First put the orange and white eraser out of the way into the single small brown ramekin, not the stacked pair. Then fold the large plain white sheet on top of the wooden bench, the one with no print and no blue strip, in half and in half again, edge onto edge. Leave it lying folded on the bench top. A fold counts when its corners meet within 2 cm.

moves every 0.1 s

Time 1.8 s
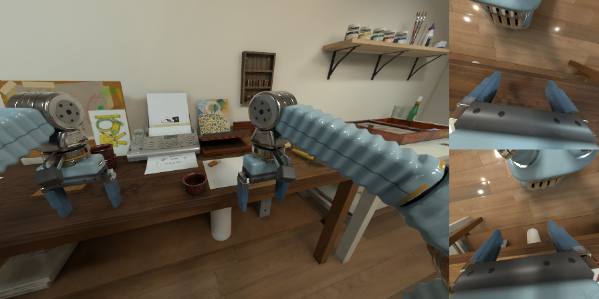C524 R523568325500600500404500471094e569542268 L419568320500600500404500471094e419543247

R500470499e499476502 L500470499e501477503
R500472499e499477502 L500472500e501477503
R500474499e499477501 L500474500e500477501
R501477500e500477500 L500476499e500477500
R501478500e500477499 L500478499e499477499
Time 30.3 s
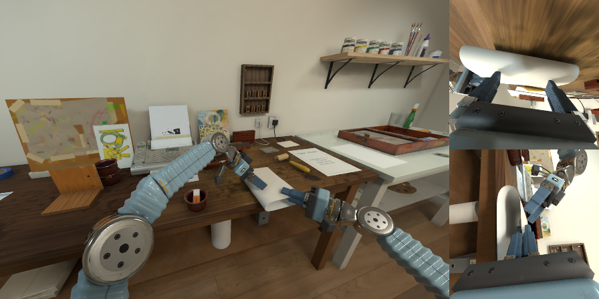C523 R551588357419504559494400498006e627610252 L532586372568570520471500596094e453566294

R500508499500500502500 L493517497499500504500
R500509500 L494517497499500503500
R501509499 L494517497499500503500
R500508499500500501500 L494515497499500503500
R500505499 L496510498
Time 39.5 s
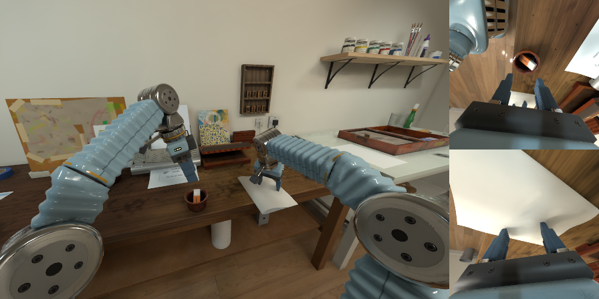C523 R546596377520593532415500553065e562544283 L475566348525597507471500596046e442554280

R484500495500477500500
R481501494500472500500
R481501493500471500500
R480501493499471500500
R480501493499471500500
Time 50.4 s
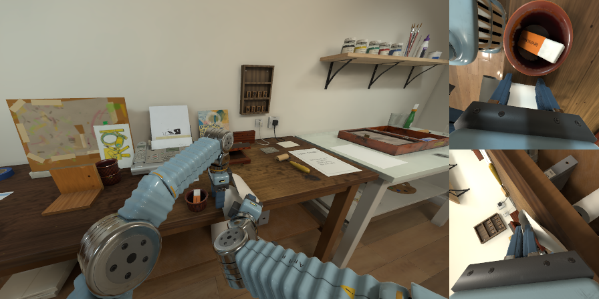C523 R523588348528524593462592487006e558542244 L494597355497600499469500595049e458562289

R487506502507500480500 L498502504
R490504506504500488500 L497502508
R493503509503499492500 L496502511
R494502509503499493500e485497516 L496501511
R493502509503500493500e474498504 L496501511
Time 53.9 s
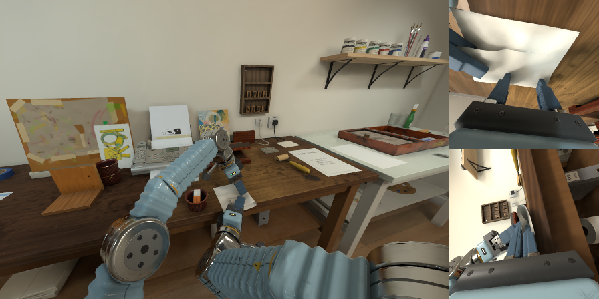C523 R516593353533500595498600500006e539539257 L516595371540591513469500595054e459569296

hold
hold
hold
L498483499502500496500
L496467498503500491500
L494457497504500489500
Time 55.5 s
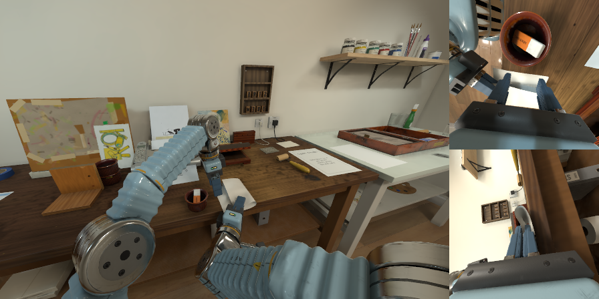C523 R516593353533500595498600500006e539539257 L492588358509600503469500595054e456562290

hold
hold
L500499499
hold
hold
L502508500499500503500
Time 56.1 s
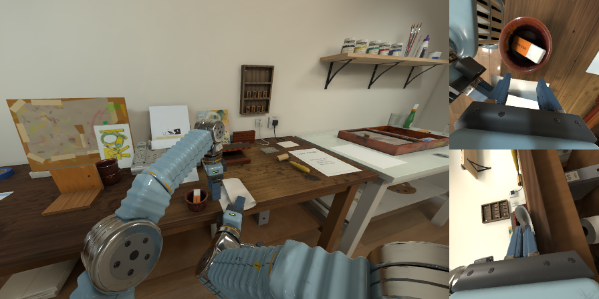C523 R516593353533500595498600500006e539539257 L491590358503600501469500595054e458563291

L504516501498500506500
L504520501498500506500
R500502499 L502515500
R498496498498500502500 L500509499
R495492498497500505500
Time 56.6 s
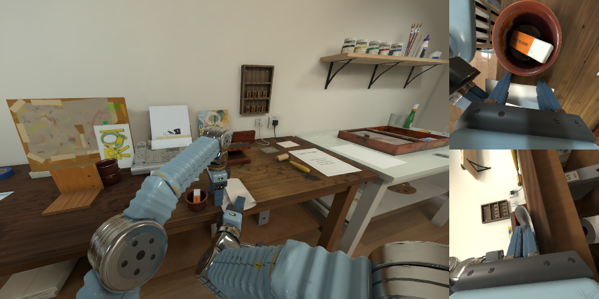C523 R515593353532502595497600499006e541539258 L493597358497600499469500595054e460564291

R491490496498500505500 L500501499500500500497
R487492495
R484495494
R484498494
R486502495501500497500
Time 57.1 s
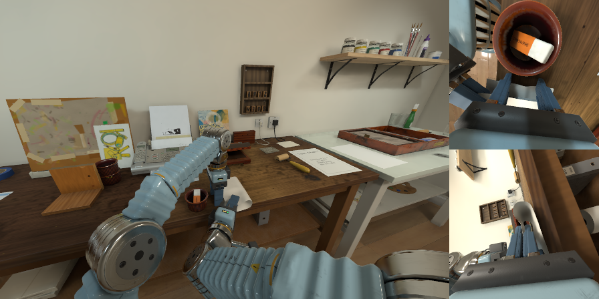C523 R509591351533505594492600498006e539539255 L493597358497600499469500595052e459564291

R489506496502499495500
R492508497502499495500
R495507497501499497500
R498504498
R498503498
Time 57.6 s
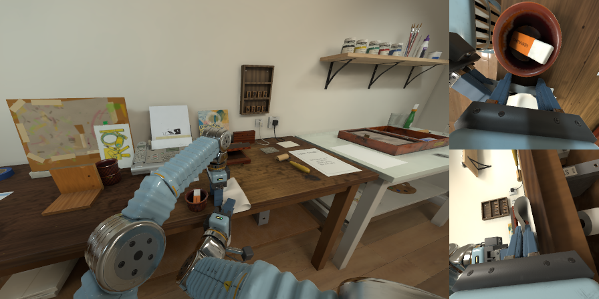C523 R507593351533500594498600500006e529541252 L492597358497600499469500595051e459563291

hold
hold
L500491500501500497500
L499481501502500494500
L496468501504500487500
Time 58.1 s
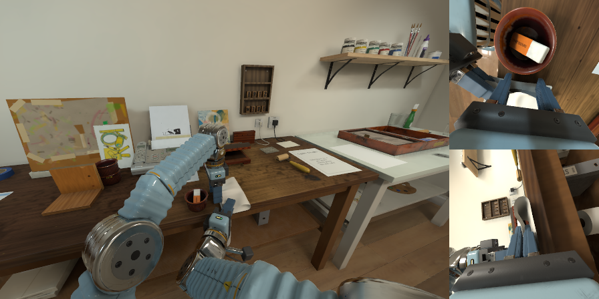C523 R507593351533500594498600501006e529541252 L492594358501600501469500595051e458563291

L495463500506500481503
L496459502508499476503
L501459505508499475500
L510464510507500476500
L520472513507500478500
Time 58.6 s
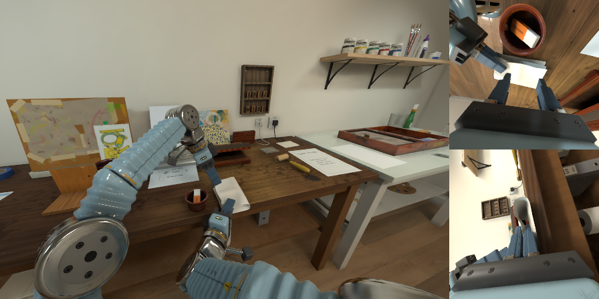C523 R506593350533500595498600501006e529541252 L494575361540591513469500595054e447558287

L531486515506500482500
L538499515504500487500
L537511513
L532517510
L520523506499500504500
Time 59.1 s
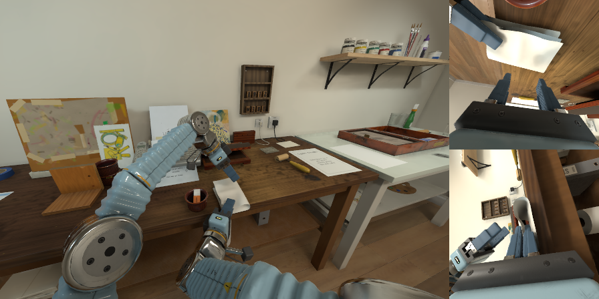C523 R506593350532500595498600501006e529541251 L510578368552584517469500595054e450562291

L510528503498500509500
L504528501497500511500
L502524499497500510500
L500521499497500509500
L500517499498500508500
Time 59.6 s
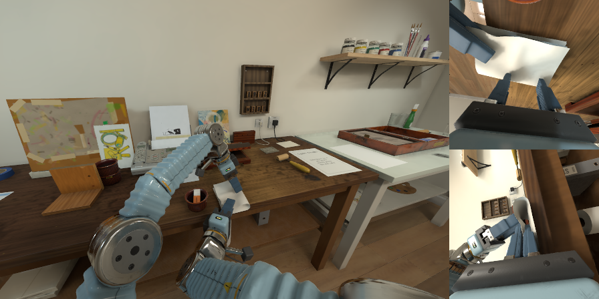C523 R506593350532500595498600501006e529541251 L511591368538592512469500595054e457566294

L500516500498500507500
L500514499498500506500
L500510500
hold
L500500500500500501500
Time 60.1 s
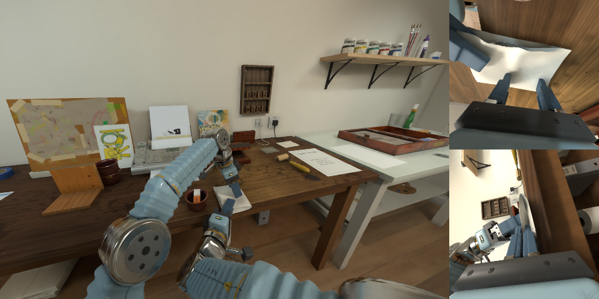C523 R506593350532500595498600500006e529541252 L511596368531594510469500595054e460568295

hold
hold
hold
L501489500501500498500
L503480501502500496505
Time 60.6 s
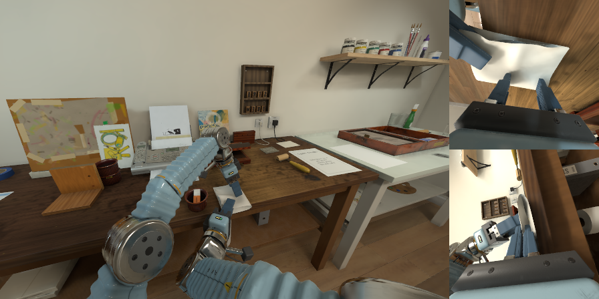C523 R506593350532500595498600500006e529541252 L512594368532594510469500595054e461568296

L508481501503500491500
L513488501505500486507
L513496500505499485500
L511500499504500487500
L507506500502500492500
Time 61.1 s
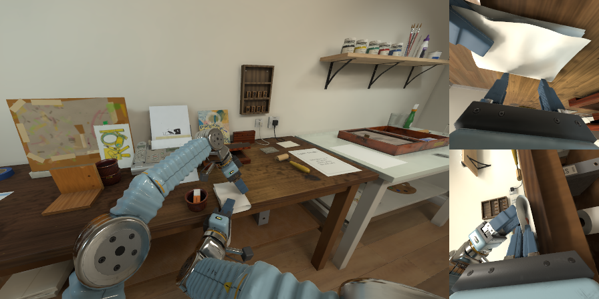C523 R506593350532500595498600501006e529541252 L517591369550585516469500595062e453563292

L503510500501500496500
L502513500
L500512500
L500508500
hold
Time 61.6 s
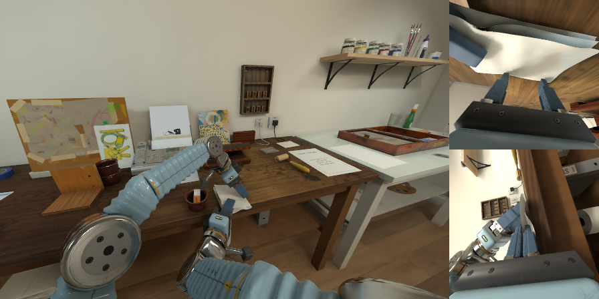C523 R506593351532500595498600500006e529541252 L518595369552584517469500595062e449562291

hold
hold
R500500499499500499503
R500498499499500499510
R500496499
R500497498
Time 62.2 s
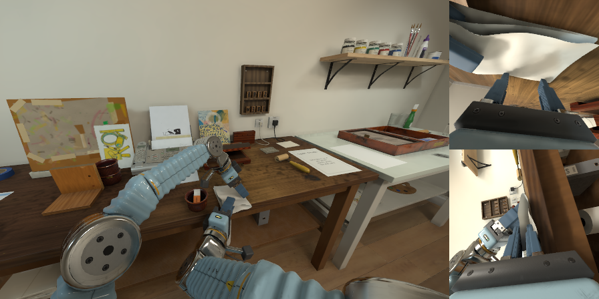C523 R506592350532500595498600500015e530541252 L518595369552584517469500595062e449562291

R501497491e511498500
R501498482e514498498
R501499477
R500499477
R501499477
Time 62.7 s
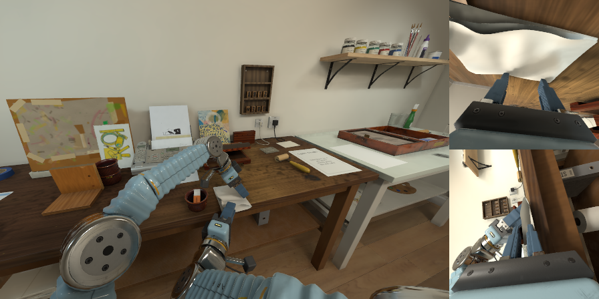C523 R506592342532501595499600499016e536540250 L518595369552584517469500595062e449562291

R501498478500500500519 L500502501
R502499482 L496502508
R503499487500500500531 L492503517
R503499490 L489503523
R503499490500501500525 L490501522
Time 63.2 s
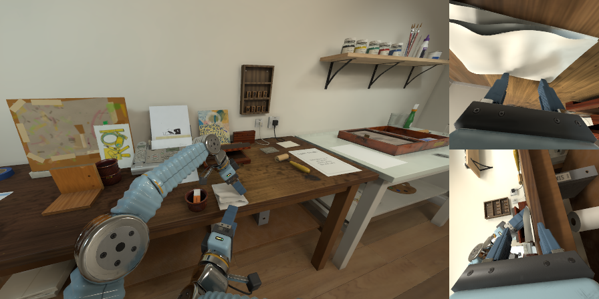C523 R507592334532501595499600499055e542540248 L515595374552584516469500595062e451566295

R503499489 L492493513
R503498490500500500525e508500503 L495484503501500500500
R502498492e507500504 L496476497
R501498495e502500502 L496475495
Re499500499 L497484496
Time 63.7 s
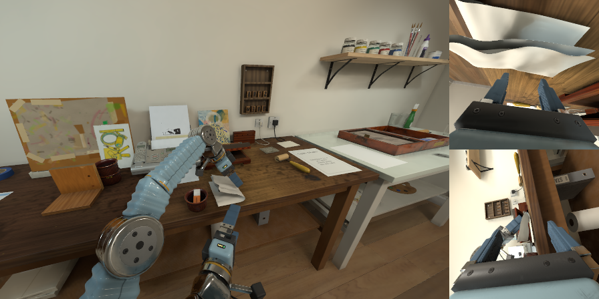C523 R508592330532501595499600499094e545540248 L513589377552584517469500595062e456570298

R500498499
hold
hold
hold
hold
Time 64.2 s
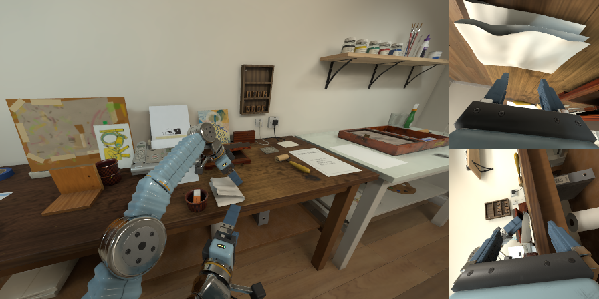C523 R508592330532501595499600499094e545540248 L512587376552584517469500595062e456570298

hold
hold
hold
hold
hold
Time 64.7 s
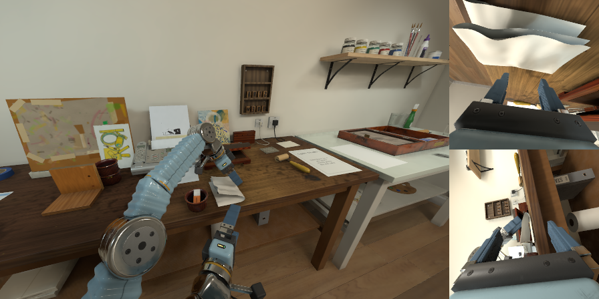C523 R508592330532501595499600499094e545540248 L512587376552584517469500595062e456570298

hold
hold
L499506500500500500532
L499513501
L499516501
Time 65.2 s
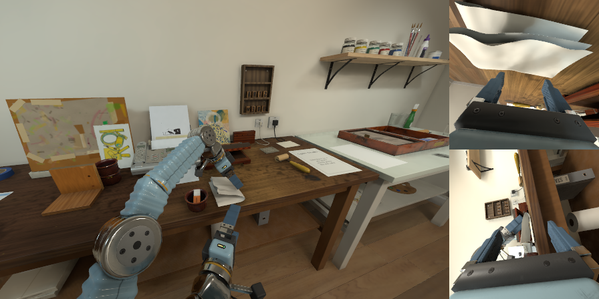C523 R508592330532501595499600499094e545540248 L512591377552584517469500595086e454570298

L499513500
L500512499
L500511498
L503507494
L506503488
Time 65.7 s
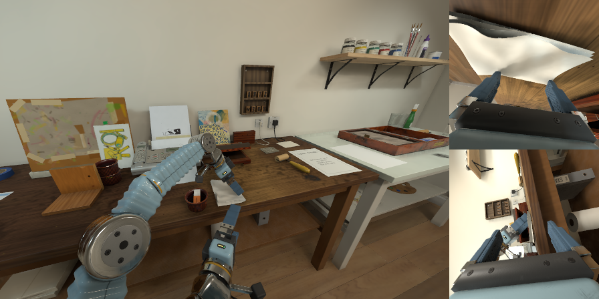C523 R508592330532501595499600499094e545540248 L512595376552584518469500595094e450567296

L510502484
L511502483499500501500
L511502484
L510500485499500500500
L506488489500500498500
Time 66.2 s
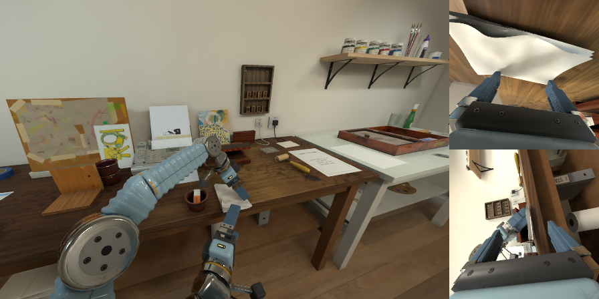C523 R508592330532501595499600499094e545540248 L517595370552584517468500595094e448562291

R500498499500501501492 L502475493501500496500
R500496502500501503500 L497465495502500496500
R501494505499500505492 L492463494501500497500
R502493507498500506500 L484464491500500500500
R502493506498500506492 L476469488499500504492
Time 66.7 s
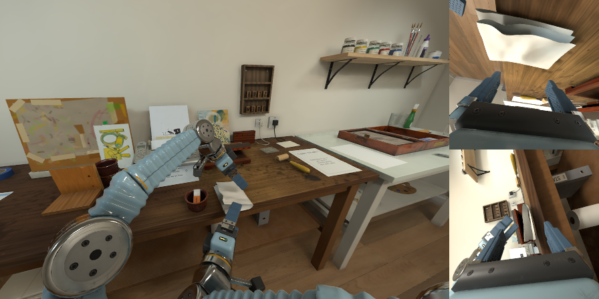C523 R509590333532505594492600497074e549540251 L513579366555582518468500595094e448560288

R502493506499500507500 L468481486497500511500
R502493506498500507492e519501523 L464493485494500517492
R502493507498500507500e520502526 L462504485492501522492
R502493507499500506492 L463508486492501523492
R501495504500500504500 L475506490494500517492
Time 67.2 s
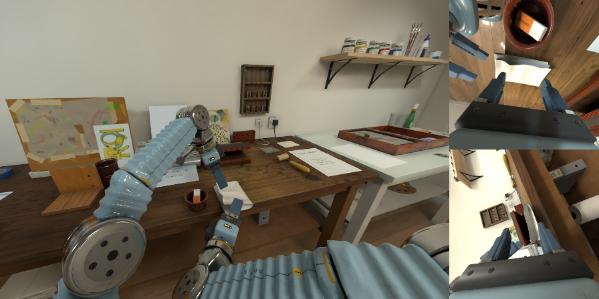C523 R510588336531512594480598494057e558540263 L495578359528595509469500595070e452560289

R500497500500500501492 L489502494497500508492
L497501497499500503492
R500498499500500500494 L499500498500500501492
L500499499500500500492
L500499499500500500495
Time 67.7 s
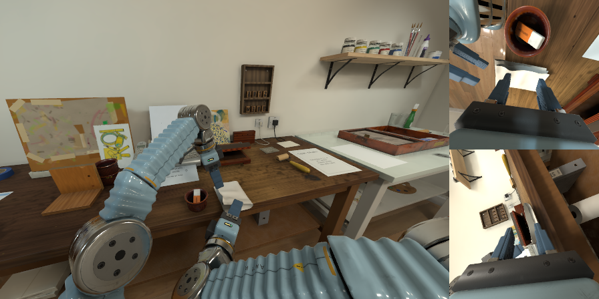C523 R510587336531512594480598494043e559540265 L494578359524597508469500595053e454561289

L500499499
R499499503
R498499510
R497498515
R496498517
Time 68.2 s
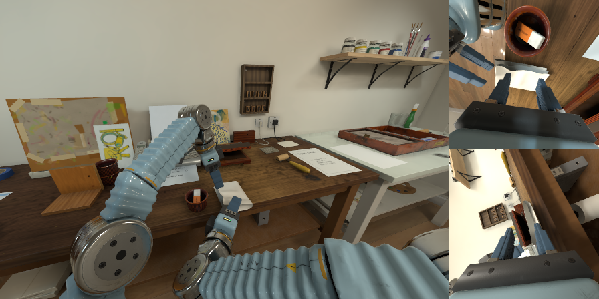C523 R509587341532512594480598494043e556540261 L494579359524597508469500595053e455561290

R495498517
R495498517
R495498517
R496499517
R496500513500500500492
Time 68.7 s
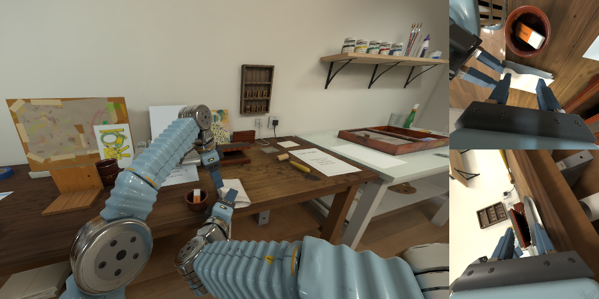C523 R507587350532512594480598494043e546539257 L494579359524597508469500595053e455561290

R498501506500500499500
R499502501501500498492
R500503499501499498492
R500503499501499499492e496500501
R500503499500500499492e496500501
